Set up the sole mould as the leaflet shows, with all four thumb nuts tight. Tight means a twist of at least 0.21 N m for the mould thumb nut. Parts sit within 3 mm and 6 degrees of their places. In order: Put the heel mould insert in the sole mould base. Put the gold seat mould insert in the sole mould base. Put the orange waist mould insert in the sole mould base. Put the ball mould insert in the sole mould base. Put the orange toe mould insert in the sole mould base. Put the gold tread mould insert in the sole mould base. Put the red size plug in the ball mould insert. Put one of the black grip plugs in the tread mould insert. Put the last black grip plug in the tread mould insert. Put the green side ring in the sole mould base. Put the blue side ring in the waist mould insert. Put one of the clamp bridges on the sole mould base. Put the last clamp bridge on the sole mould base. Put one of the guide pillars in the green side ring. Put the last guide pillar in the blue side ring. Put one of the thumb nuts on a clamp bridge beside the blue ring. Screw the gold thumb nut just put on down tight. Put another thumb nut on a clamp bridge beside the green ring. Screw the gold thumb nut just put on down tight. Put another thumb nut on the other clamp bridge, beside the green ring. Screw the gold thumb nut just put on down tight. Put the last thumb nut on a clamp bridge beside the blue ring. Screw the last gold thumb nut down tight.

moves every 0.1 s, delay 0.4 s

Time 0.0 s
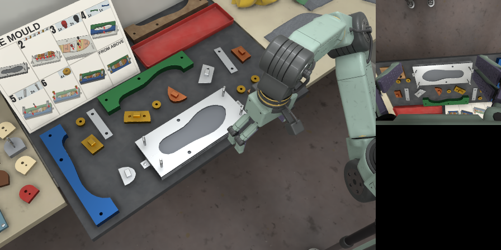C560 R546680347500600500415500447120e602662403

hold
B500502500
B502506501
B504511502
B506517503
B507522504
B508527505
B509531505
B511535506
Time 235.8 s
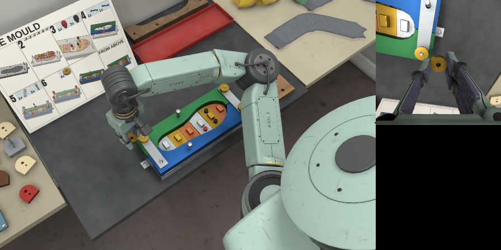C560 R469728367499600500440500420027e552687396

R514508491499482499500
R507509495500490499500
R503506498
R501502500500499500500
hold
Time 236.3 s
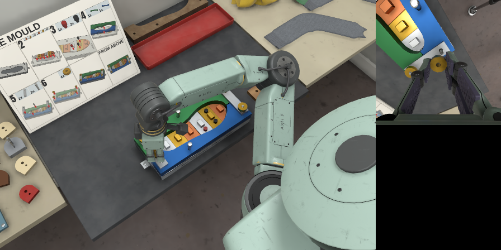C560 R486729357500600500507500400027e564690396

hold
R499501500
R499503500
R499504501
R499504501
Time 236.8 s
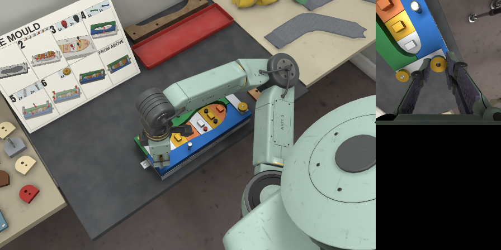C560 R488731355500600500516500401027e565693397

R500503500
R500502500
R500502500
R500502500
hold
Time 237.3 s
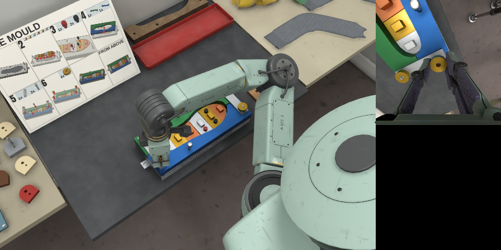C560 R487733356500600500516500401027e564693397

hold
hold
R500504500
R501507500500504500500
R501506500500524500500
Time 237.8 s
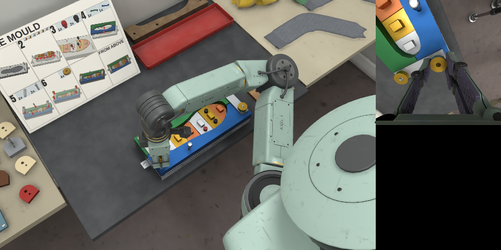C560 R487734356500600500516500401027e565694397

R500503501500545500500
R500501500500556500500e511470490
R501500500500559500500
R501500500500557500500e509478491
R501500500499557500500e505490495
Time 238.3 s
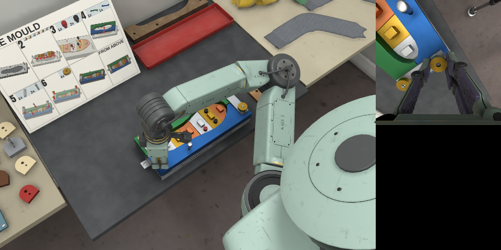C560 R487736356500600500492500400027e566693397

R501499500499558500500e502501500
R501499499500558500500e499504502
R501499499500557500500e501498499
R501499499500558500500e501499499
R500499500500558500500e501501500
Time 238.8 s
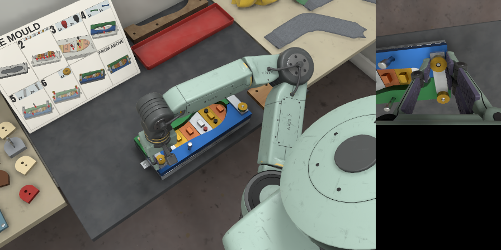C560 R487737356500600500408500461027e570681392

R500499500500557500500e501499500
R500498499500559500500e500501501
R500498499500559500500e501499500
R500498499500557500500e501496498
R499498500500558500500e499500500
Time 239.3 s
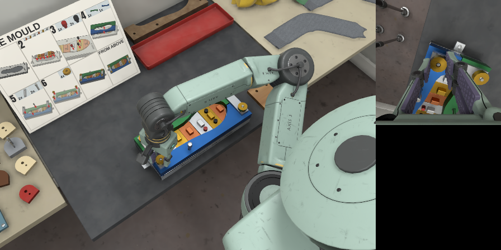C560 R488737356500600500422500563027e570681392

R499498500500557500500e499502501
R499498500501558500500e499498500
R499498500501559500500e499500501
R500498500500559500500e499503502
R500498501501557500500e500497499
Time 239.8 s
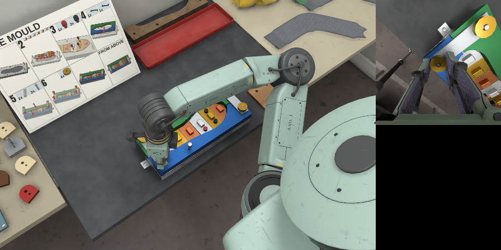C560 R488737356500600500519500598027e571681392

R500498501501558500500e500497499
R500498501500558500500e500499499
R500498501500558500500e500496498
R500498501501558500500e503484493
R500498501501550500514e501491496
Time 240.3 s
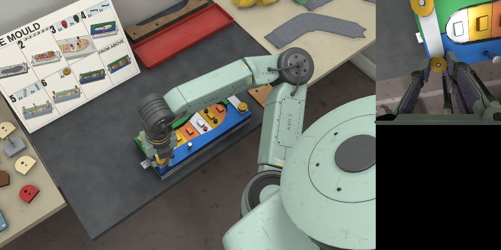C560 R488737355500600500596500529027e570681392

R501497502500509500513e496513505
R501496502500466500500
R501496502501445500500e490530512
R501496502501441500500e490526509
R500498501500440499500e496512505
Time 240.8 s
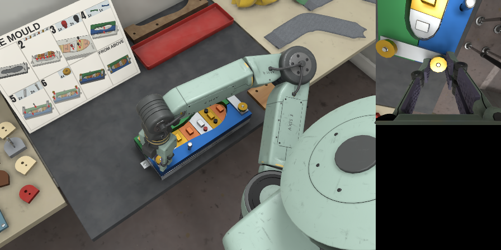C560 R487737355500600500580500441027e570678391

R500501500500439499500e499499500
R500500500500440500500e499501500
R500500500500440500500e501502501
R500500500500441500500e501497499
R500500499500441500500e499502501
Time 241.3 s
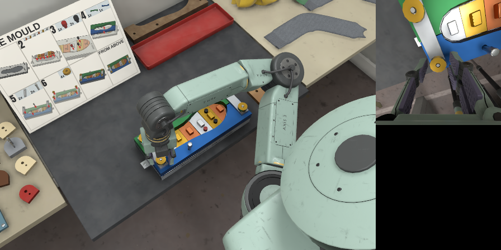C560 R488736356500600500594500535040e567691396

R500500499500440500500e499501500
R500500500500441500500e501497499
R501500500500440500500e500501500
R501500500500440500500e500501500
R500500500500441500500e501500500
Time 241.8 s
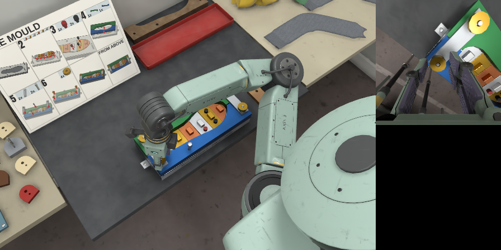C560 R488736356500600500520500598040e567691396

R500500500500441500500e500500500
R500500500500440500500e501497499
R500500500500440500500e499500500
R500499500500440500500e498501500
R500500500500441500500e500498499
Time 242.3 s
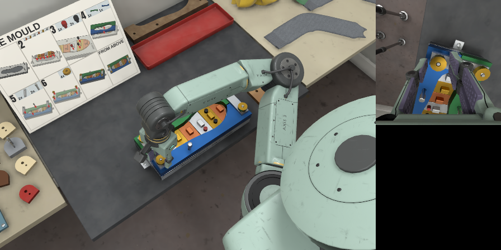C560 R488736356500600500421500561040e567691396

R500500500500439500500e499501500
R500500500500441500500e499501500
R500500500500440500500e500497499
R500500500500441500474e498503501
R500500500500441500500
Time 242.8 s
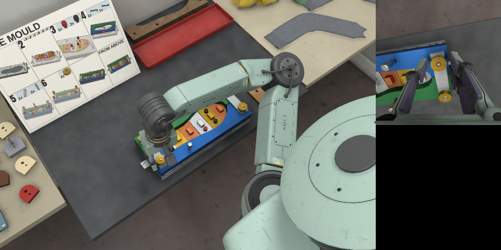C560 R488736356500600500411500455040e567690396

R500500500500446500500
R500500500501465500500
R500500499501488500500
hold
hold
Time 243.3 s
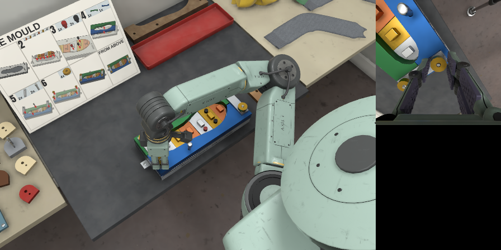C560 R488736356500600500500500400033e566694397

R500501499499525500500e506486496
R500502499499549500500
R500502500500559500500
R500502500500560500500
R500502500500559500500e511469488
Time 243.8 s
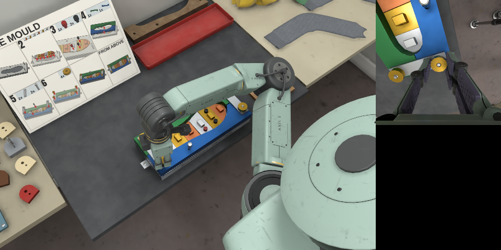C560 R488736356500600501527501404028e563699398

R500502500500561500500e507477491
R500502500500560500500e504489495
R500502500500560500500e501498499
R500502500500561500500e500504502
R500502501500561500500e500502501
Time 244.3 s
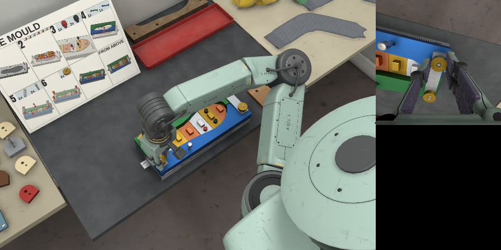C560 R488736356500600500428500431028e569684393

R500502501500559500500e501500500
R500502501500560500500e502499499
R500502501500559500500e502497498
R500502501500560500500e500499499
R500502501501560500500e500503502
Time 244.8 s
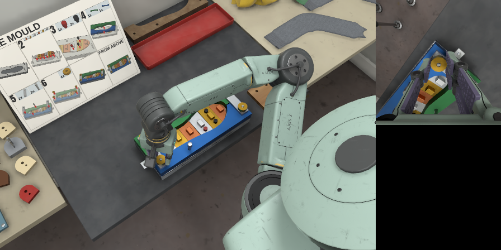C560 R488736356500600500406500535028e570681393

R501502501501559500500e500502501
R501502501500560500500e501499499
R501502501500561500500e500502501
R501502501500560499500e500503502
R501502501500560499500e500499500
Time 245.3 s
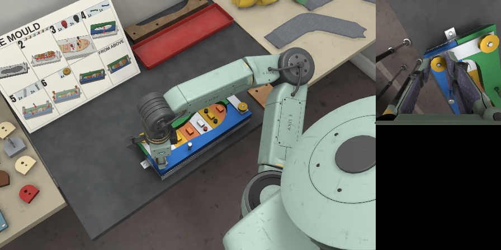C560 R488736356500600500489500599028e570681392

R501502501500560499500e499501500
R501502501500559499500e499502501
R501502500500560500500e500500500
R501502500500561500500e498501500
R501502500500560499500e502491496
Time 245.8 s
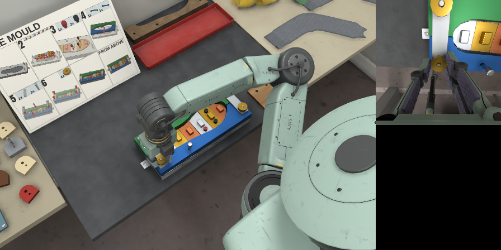C560 R487736356499600500585500553028e570681392

R501502500500551499514
R501501500500511500512
R501500500500466500500
R500500500500445500500e491533515
R499500500500441499500
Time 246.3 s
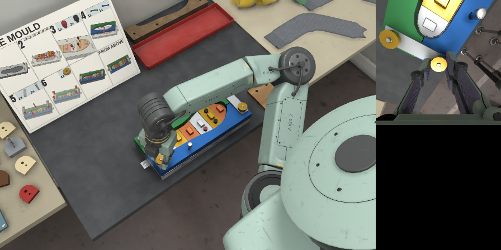C560 R487736356500600500586500449028e570680392

R499500500500440499500
R500500500500440500500e495513504
R500500500500440500500e501499500
R500500500500441500500e499500500
R500500500500441500500e499501500
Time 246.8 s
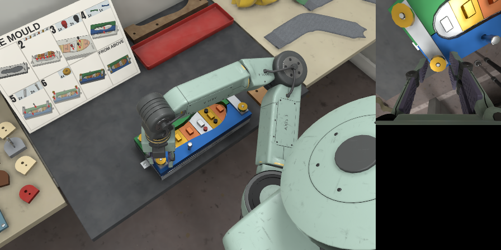C560 R488736356500600500600500505040e568688395

R500501500500440500500e502497499
R501500500500440500500e500501500
R501500500500441500500e501501500
R500501500500441500500e500498499
R500500500500441500500e499500500
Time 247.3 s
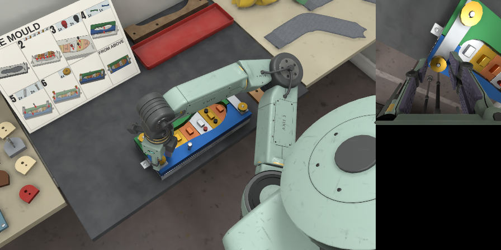C560 R488736356500600500529500596040e567691396

R499500500500442500500e499500500
R499500500500441500500e499500500
R500500500500441500500e500500500
R500500500500441500500e500499500
R501500500500441500500e499501500
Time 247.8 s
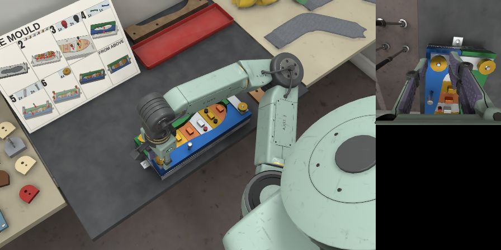C560 R488736356500600500426500567040e567691396

R500500500500440500500e501500500
R500500500500440500500e499499499
R500499500500440500500e499500500
R500500500500440500500e500498499
R500500500500440500475e497507502
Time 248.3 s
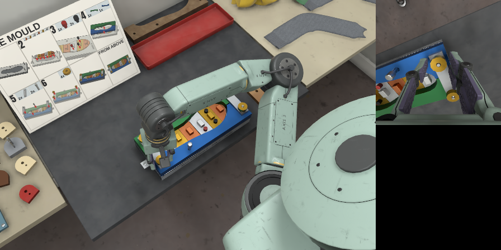C560 R488736356500600500403500475040e567691396

R500500500500441500500
R500500500500445500500
R500501500501466500500
R500501499501488500500
hold
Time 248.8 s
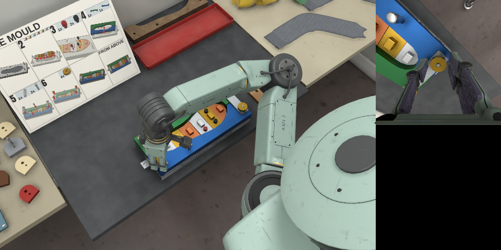C560 R488736356500600500492500400036e566692397

hold
R500501499500525500500e507485497
R500502499500550500500
R500502499500560500500
R500502499499559500500e511470490
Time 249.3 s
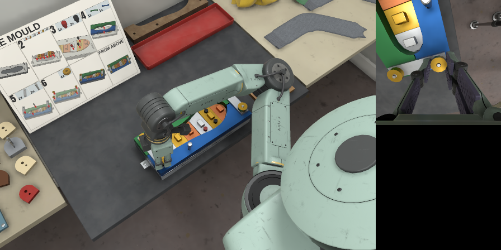C560 R488736356500600501534501406028e563700399

R499502500499560500500
R499502500500559500500e508475490
R499502500500559500500e504487494
R499502500500561500500e501498499
R499502500500560500500e501497499
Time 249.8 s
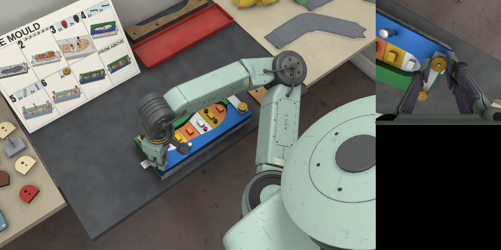C560 R488736356500600500446500416028e568688395

R499502500500560500500e501498499
R499502501500560500500e500503501
R500502501500560500500e500503501
R500502501501560500500e500499500
R500502501501560500500e499502501
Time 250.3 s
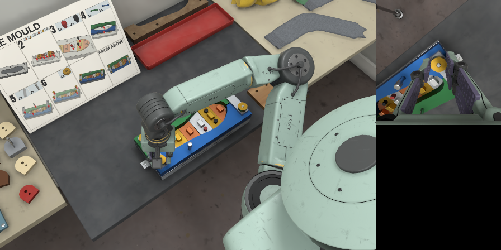C560 R488736356500600500401500512028e570681392

R500502501500560500500e499503501
R500501501500561500500e501499499
R501501501500560500500e500502500
R501501501500561500500e499504501
R501501501500560499500e500496499
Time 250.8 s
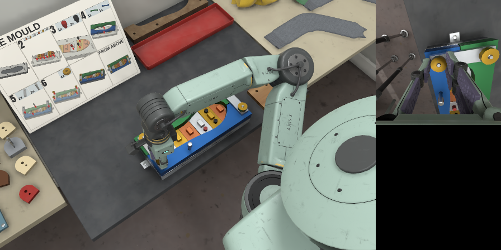C560 R487736356500600500466500594028e570681392

R501502501500559499500e500497499
R501502500500560500500e500501500
R501502500500561500500e500499499
R500502500500561500500e499500500
R500502500500560499500e498503502
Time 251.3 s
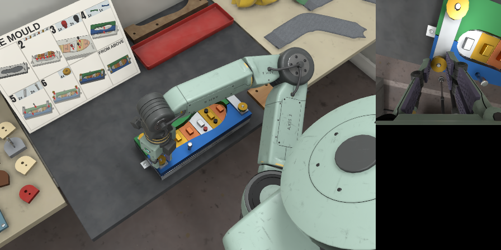C560 R487736356500600500569500572028e570681392

R500502500500560500500e500498499
R500502500500551500514
R500501500500511500512
R500500500500467500500e495520509
R501499500500445500500
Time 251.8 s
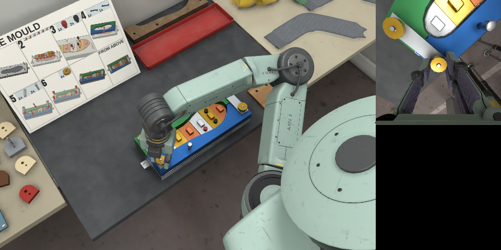C560 R488736356500600500595500469028e570681392

R500500500500440500500
R500500499500440500500e493517506
R499500499500441500500e495511504
R500500500501442500500e498503501
R500501500500441500500e501495498
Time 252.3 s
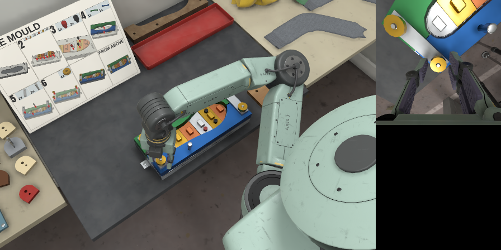C560 R488736356500600500600500495040e569686394

R501500500500441499500e500499500
R501500500500441500500e500501500
R500500500500439500500e501500500
R500500500500440500500e500500500
R500500500500441500500e500500500
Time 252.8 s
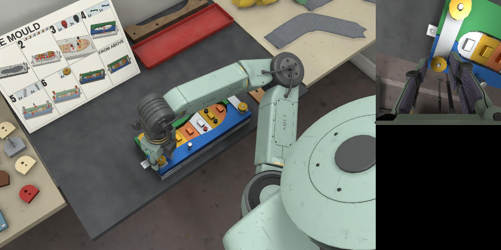C560 R488736356500600500549500587040e567690396

R500500501500442500500e500500500
R500500500500441500500e500500500
R500500500500441500500e500500500
R500501500500440500500e499501500
R500501500500441500500e499499499
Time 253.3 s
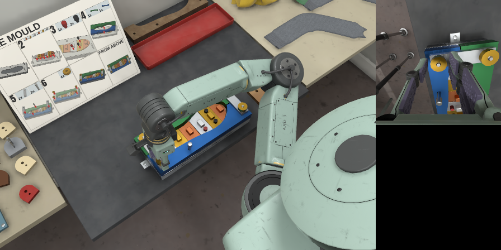C560 R488736356500600500452500588040e567691396

R500500500500442500500e499499499
R500499500500441500500e499501500
R500500500500441500500e500498499
R500500500500441500500e499500500
R500500500500441500500e499502501
